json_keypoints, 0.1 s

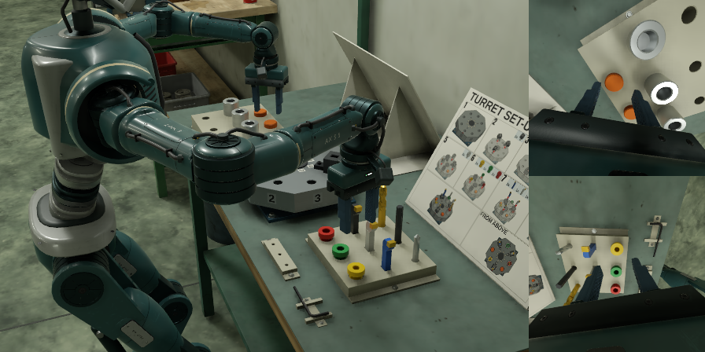R 430 -401 152, 0 0 -100, -97 -25 0, 50. L 504 295 102, 0 0 -100, -76 65 0, 54. Base. Camera -49 -1308 798, 28 84 -47, 94 -34 -4
{"right": {"points": [429.6, -400.5, 272.3, 463.6, -392.2, 152.3, 395.5, -409.9, 152.4]}, "left": {"points": [504.6, 295.5, 221.8, 476.5, 319.5, 101.9, 532.3, 271.4, 101.8]}, "base": [0.0, 0.0, 0.000]}

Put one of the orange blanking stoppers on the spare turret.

{"right": {"points": [429.2, -400.7, 272.3, 463.3, -392.2, 152.3, 395.1, -409.9, 152.4]}, "left": {"points": [508.1, 292.8, 189.8, 482.0, 318.9, 69.9, 533.9, 266.6, 69.8]}, "base": [-0.2, 0.0, 0.000]}
